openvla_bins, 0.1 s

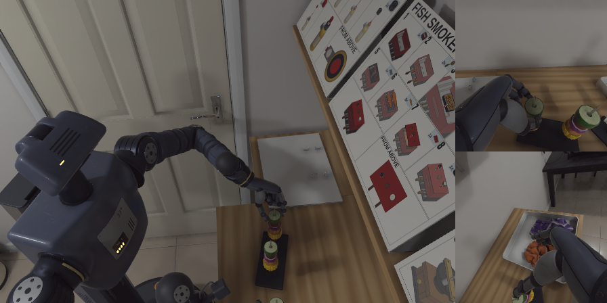R 77 382 726, 74 17 65, 21 86 -46, 96, tips 15 -12 123, 21 106 124, 4 106 125, -13 107 122, -28 104 102. L 145 199 1093, 22 96 16, -96 25 -12, 21, tips 14 -22 124, 15 -71 125, 6 -45 62, -10 -42 56, -22 -41 51. Base. Camera 1967, -8 -69 -72

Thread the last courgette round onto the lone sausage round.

128 128 128 128 128 128 255 128 128 128 128 128 128 128 128 128 128 128 128 128 128 128 128 128 128 128 128 128 65 128 129 128 128 127 128 128 128 128 128 128 128 128 128 128 128 128 128
